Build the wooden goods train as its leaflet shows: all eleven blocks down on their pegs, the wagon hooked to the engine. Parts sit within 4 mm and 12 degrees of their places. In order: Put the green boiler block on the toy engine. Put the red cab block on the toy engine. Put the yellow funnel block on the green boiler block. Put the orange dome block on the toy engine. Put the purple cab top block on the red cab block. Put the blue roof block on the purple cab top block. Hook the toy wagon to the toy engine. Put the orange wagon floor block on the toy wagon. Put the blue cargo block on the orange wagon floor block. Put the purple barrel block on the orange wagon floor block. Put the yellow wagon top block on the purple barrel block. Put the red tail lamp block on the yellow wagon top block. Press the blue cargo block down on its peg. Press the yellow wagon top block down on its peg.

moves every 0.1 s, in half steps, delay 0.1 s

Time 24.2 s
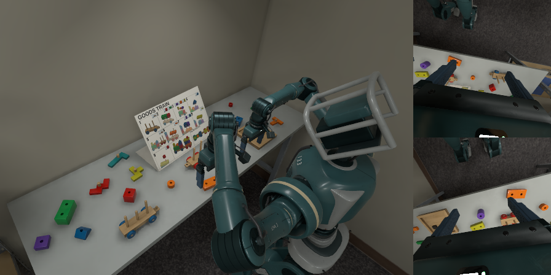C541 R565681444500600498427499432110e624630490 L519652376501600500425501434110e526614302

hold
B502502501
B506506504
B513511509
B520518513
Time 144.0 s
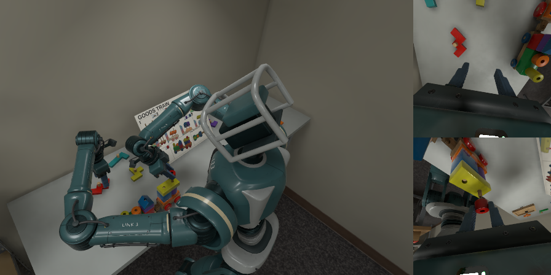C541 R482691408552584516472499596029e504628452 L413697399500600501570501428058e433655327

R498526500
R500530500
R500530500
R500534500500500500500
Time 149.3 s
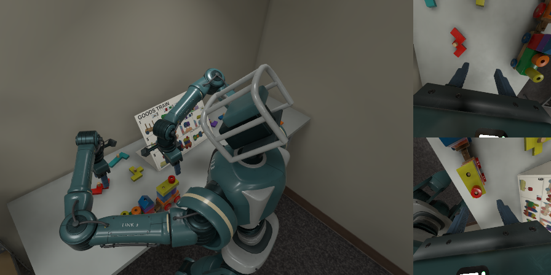C541 R482687412508599508436499577064e516618469 L413697399500600501570501428058e433655327

R482528468487480512500
R492524482490486508500
R497514495495494505500
hold
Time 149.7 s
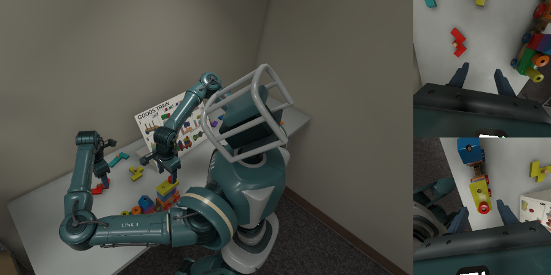C541 R478692405499600500426499567064e513622468 L413697399500600501570501428058e433655327

hold
hold
R500508500
R500518500
R500528500
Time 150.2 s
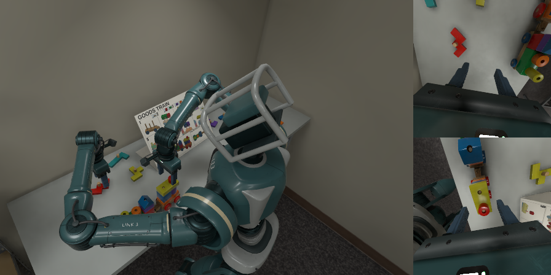C541 R478694405498600500425499567064e513623468 L413697399500600501570501428058e433655327

R500534500500502500500
R500546500
R500558500
R498562500
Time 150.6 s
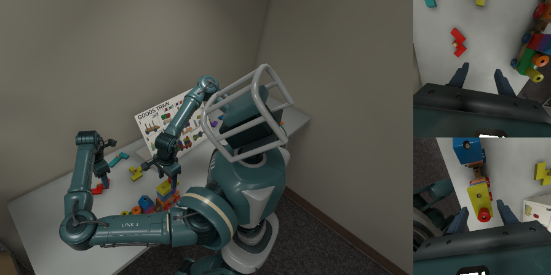C541 R478701405498600500426499567064e511626468 L413697399500600501570501428058e433655327

R498560502
R496550501
R498536502
R498518500
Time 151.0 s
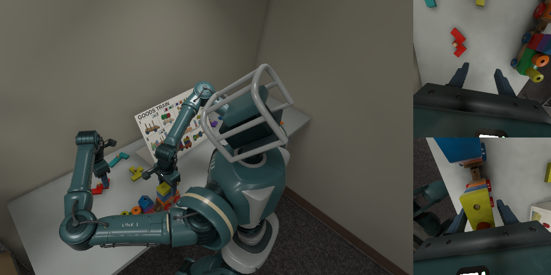C541 R478713405498600500426499567064e508633467 L413697399500600501570501428058e433655327

R500506500
hold
R500500500500500500470
hold
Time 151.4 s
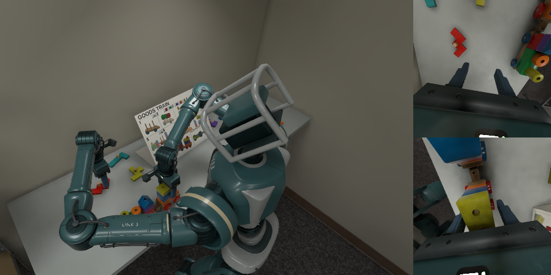C541 R477716405498600500426499567064e508634467 L413697399500600501570501428058e433655327

hold
hold
hold
hold
